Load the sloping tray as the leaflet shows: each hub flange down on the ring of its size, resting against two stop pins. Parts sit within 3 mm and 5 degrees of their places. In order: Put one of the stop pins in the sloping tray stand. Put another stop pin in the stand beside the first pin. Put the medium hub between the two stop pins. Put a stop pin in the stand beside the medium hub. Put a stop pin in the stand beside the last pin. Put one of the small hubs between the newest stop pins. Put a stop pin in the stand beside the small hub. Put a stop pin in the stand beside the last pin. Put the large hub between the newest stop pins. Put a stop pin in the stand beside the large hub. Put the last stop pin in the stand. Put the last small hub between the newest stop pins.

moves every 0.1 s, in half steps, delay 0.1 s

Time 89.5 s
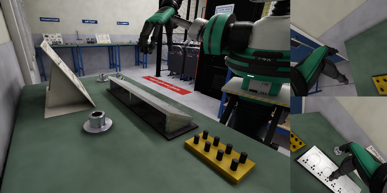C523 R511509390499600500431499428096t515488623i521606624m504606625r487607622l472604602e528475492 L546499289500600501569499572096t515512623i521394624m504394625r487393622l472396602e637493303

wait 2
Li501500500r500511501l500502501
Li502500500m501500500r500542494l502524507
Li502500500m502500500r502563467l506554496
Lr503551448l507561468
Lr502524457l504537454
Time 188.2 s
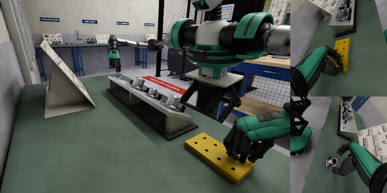C523 R449556521500600500528500404051t515514624i523580625m507580625r490540566l479539560e514521577 L559565326500600500592500460015t515467625i524438625m506438625r490459566l479461559e646506362

Lt500495500i500504500m500505500
Lt500495500i500504500m500505500
Lt499500500i500504501m501500500
Li500504500
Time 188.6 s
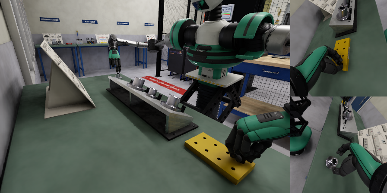C523 R449556521500600500528500404051t515514624i523580625m507580625r490540566l479539560e514521577 L559565325500600500592500460007t515464625i524442625m506442626r490459566l479461559e646506362

Lt500496499i499501500m500502499
Lt501490497i499501498m499505498r500500498l500500499
Lt501491498i499500499r500500497l501500497
Li499502499
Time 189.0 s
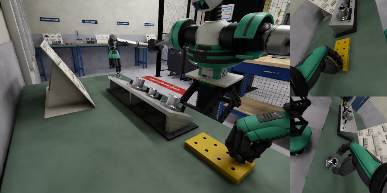C523 R449556521500600500528500404051t515514624i523580625m507580625r490540566l479539560e514521577 L559565325500600500592500460007t515464625i524443626m506441626r490459566l479461559e646506362

Lt501494498r499500497
Lr499500497l500499498
hold
hold
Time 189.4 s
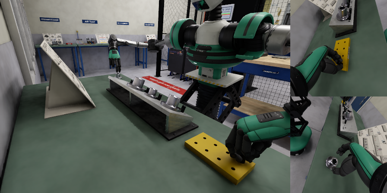C523 R449556521500600500528500404051t515514624i523580625m507580625r490540566l479539560e514521577 L559566325500600500592500460006t516463625i523442625m506442625r490459562l479460556e646506362

Lr500499498l500500499
hold
L501496502
L501472502
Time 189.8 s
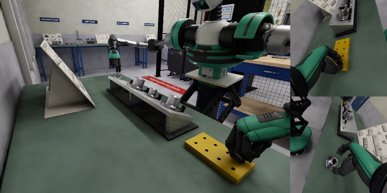C523 R449556521500600500528500404051t515514624i523580625m507580625r490540566l479539560e514521577 L559565325500600500592500460006t516463624i523442625m506442625r490459560l478460554e646506362

L500446504
L494424522498502501500
L487416545
L481424572497504503500
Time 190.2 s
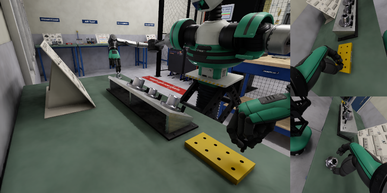C523 R449556521500600500528500404051t515514624i523580625m507580625r490540566l479539560e514521577 L558554328499600499591500459006t516463624i523442625m506442625r490459560l478460554e647504362

L477442591496504506500t499494499i500503499
L474458604494506507500t499493498
L472470609494506507500t499492498i500504499l501499499
L467476609496506506500r500499499
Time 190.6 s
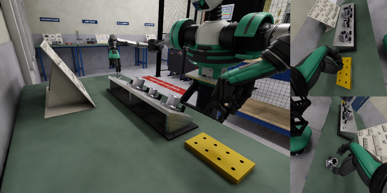C523 R449556521500600500528500404051t515514624i523580625m507580625r490540566l479539560e514521577 L552542350495600495590502456006t515463625i524443625m506442625r490459560l478460554e654499365

L463480608496506506500t500493498i499503499
L458484608494506507500t500494498i499502499
L456488607495506509500
L452490604495506509500
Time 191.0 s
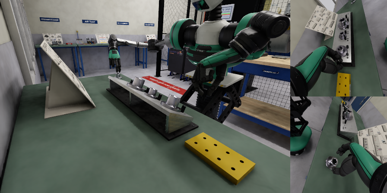C523 R449556521500600500528500404051t515514624i523580625m507580625r490540566l479539560e514521577 L545539369491599491588504453006t515463625i524443625m506442625r490458559l479459553e653499365

L447492602494506507500
L442492600494506507500e431528474
L441494598495506509500
L438498597494508507500
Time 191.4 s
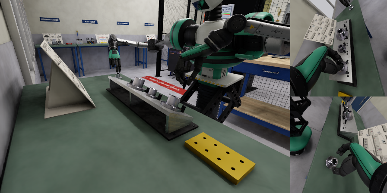C523 R449556521500600500528500404051t515514624i523580625m507580625r490540566l479539560e514521577 L534537390486598488586506449006t515463625i524443625m506442625r490458559l479459553e642505360

L438500597494508507500t500493498
L435500595494506507500t500492498i499503499
L435500595493506510500r500500499e385524503
L435500595493506510500l500500499e383518512
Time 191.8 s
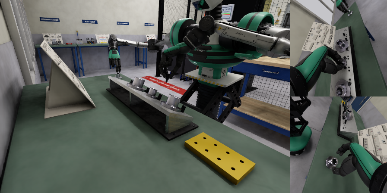C523 R449556521500600500528500404051t515514624i523580625m507580625r490540566l479539560e514521577 L519538413480597484582508444006t515463625i524443625m506442625r490458559l479459553e614513358

L435500595494506507500e384514521
L435500595494506507500
L434502593493506510500
L434502593493506510500
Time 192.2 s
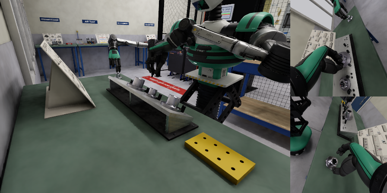C523 R449556521500600500528500404051t515514624i523580625m507580625r490540566l479539560e514521577 L505538432474595481579509440006t515463625i523443625m506442625r490458558l479459552e590515365

L434504593494506507500
L432506594494506507500
L430510590493506510500e416496568
L429516586495506509500e426496570
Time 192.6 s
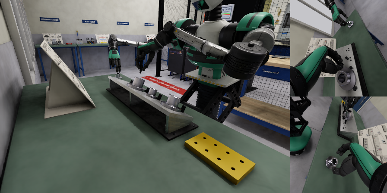C523 R449556521500600500528500404051t515514624i523580625m507580625r490540566l479539560e514521577 L493539449470593478577510437006t515463625i523443625m506442625r490458558l479459552e574516374

L430526579494506507500e437502570
L435540561e451510563
L442548541497502503500
L458548514
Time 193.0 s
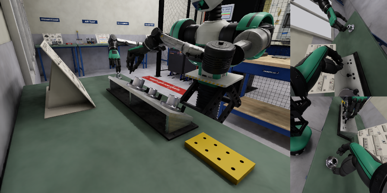C523 R449556521500600500528500404051t515514624i523580625m507580625r490540566l479539560e514521577 L477546465466591476575510434006t515463625i523443625m506442625r490458558l479459552e559517391

L475540498
L490524491
Lt500495498i500502499
L500502496501500502500r500500501l500500501
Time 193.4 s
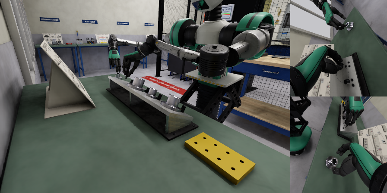C523 R449556521500600500528500404051t515514624i523580625m507580625r490540566l479539560e514521577 L474552465465591476574511434006t515463625i524443625m506442625r490458558l479459552e559519393

Lm501504499
hold
hold
hold
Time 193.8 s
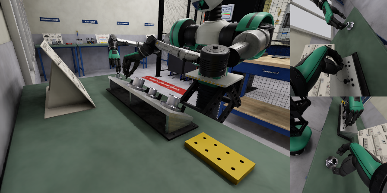C523 R449556521500600500528500404051t515514624i523580625m507580625r490540566l479539560e514521577 L474552465465590476574511434006t515464624i524443625m507441626r490458559l478459553e559519393

L500500500
L502504499
L502508499
L502508499
L501508497
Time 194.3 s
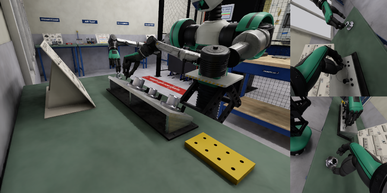C523 R449556521500600500528500404051t515514624i523580625m507580625r490540566l479539560e514521577 L474553465465590476574511434006t515464624i524443625m507441626r490458559l478459553e559520392

L503508497
L501508497
L499508498
L497508497
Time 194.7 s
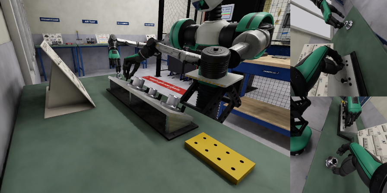C523 R449556521500600500528500404051t515514624i523580625m507580625r490540566l479539560e514521577 L474555464465590476574511434006t515464624i524443625m507441626r490458559l478459553e560521392

L497510497
L497510497
L497510497
L497508497
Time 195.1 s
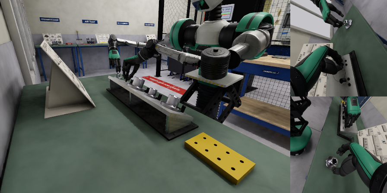C523 R449556521500600500528500404051t515514624i523580625m507580625r490540566l479539560e514521577 L473557463465590476574511434006t515464624i524443625m507442626r490458559l478459553e560522392

hold
hold
hold
R500522500t500505500i500495500m500496500 L500500500t500497499i500501500m500502499
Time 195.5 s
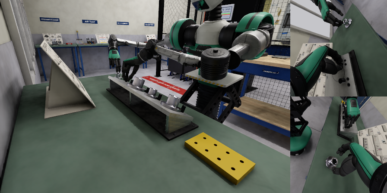C523 R449556521500600500528500404051t515514624i523580625m507580625r490540566l479539560e514521577 L473558463465590476574511434006t515464624i524443625m507442626r490458559l478459553e560522392

R500542500 L500502500t500499500i500501500m500501500
R500546500t500505500i500495500m500496500 Lt500501500i500499500m500499500
R500534500t500504500i500495500m500496500 L503496501t500502500i500498500m500498500
R502518499t500504500i500495500m500496500 L509482505t500502500i500497500m500497500
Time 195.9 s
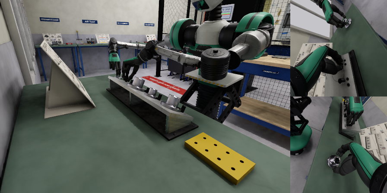C523 R449563521500600500528500404041t515519624i523575626m507576625r490540566l479539560e514524576 L473558463465590476574511434009t515465625i524442625m507441626r490458559l478459553e560522392

Ri500495500m500496500 L512466508t500503500i500497500m500497500
Rt500503500i500495500m500496500 L515462509t500505500i500495500m500495500r500500502l500500502
Rt500503500i500495500m500496500 L513468510m500497499r500502503l500500503
Rt500504500i500499499m500499500 L507480506r500502504l501502505
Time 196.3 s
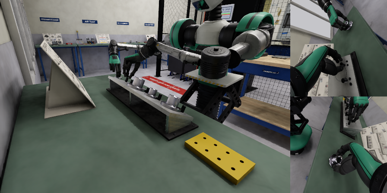C523 R449565521500600500528500404032t515522624i523569626m507571625r490540566l479539560e515525576 L476552465465590476574512434017t515469625i524438625m507436626r490458560l478459554e560520392

Rt500504500m500502500 Lr500502503l501502503
Rt500502500i500497500m500499500 Lr500500502l501501503
Rt500507498i500493499m500495499r500500498l500501498 Lr500500502
Rt500511498i499492499m500493499r500500497l501500497 Lr500500502l500500501
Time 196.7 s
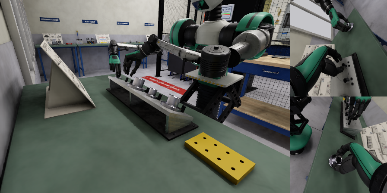C523 R449565521500600500528500404030t516524624i524568625m507570625r490540566l479539560e515525576 L476550465465590476574511434020t515471625i524436625m507436625r490460564l479461559e559520392

Rt500511497l501500497 Lr500500502
R500496500t501512497i499493498r500500497l501500497 L503496501
R501482497r500500497 L511480500502500499500
R504462489l500500498 L520460496503496497500
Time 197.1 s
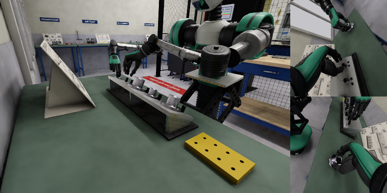C523 R449565521500600500528500404027t515525624i524566625m507569625r491540563l480539557e515525576 L476550465465590476574511434020t515471625i524436625m507436625r490460566l479461559e559520392

R514452468498498505500t501512497i499493498m499494498r500500497l500500498 L528448479508486494500e506476480
R525452443495496509500t501514497i499492498m499493498l500500498 L532446459515476489500
R534456424492492512500t501516496i499491498m499493497r500500497l500501498 L535450445518470486500
R538458413491492515500m500492497r499501498l500501498e502504499 L535454441519468483500
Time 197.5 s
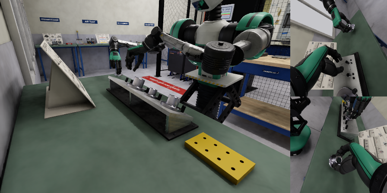C523 R452556513496600498530499404027t515525624i524566625m506568625r491540559l479539554e515524576 L482540460472594480582512444020t515471625i524436625m507436625r490460566l479461559e562516387

R541464410490492517500i498491498e502504499 L532458440519468483500
R541468410488492518500t502517496r500501499l500501499e498504496 L532458438520468485500
R543470409488492518500e492502492 L533458437518468486500
R543470409488492518500r500501499l500501499e487496490 L533460437517468484500
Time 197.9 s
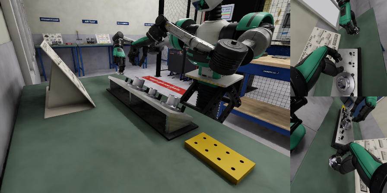C523 R459550497485599492535498406026t515525624i524566626m506568625r490540558l479541552e514524576 L488533449485598487592509462020t515471625i524436625m507436625r490460566l479461559e566514382

R542472407488490518500 L533462437517470484500
R539472406488490518500 L530464439518472486500
R539476406488492516500i499490497r500501499 L526470449513480490500
R537478407488492516500 L519476463506490493500
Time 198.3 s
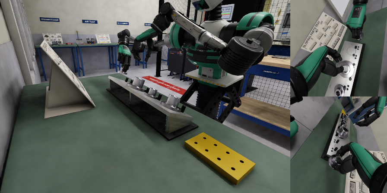C523 R468544475472595483542496409026t516525624i524566626m506568625r490541557l478542551e509523572 L496524435498600499599502486020t515471625i524436625m507436625r490460566l479461559e573513375

R533486416490494513500 L512486482
R525492428493494510500 L504494494
R514506448
R503514468
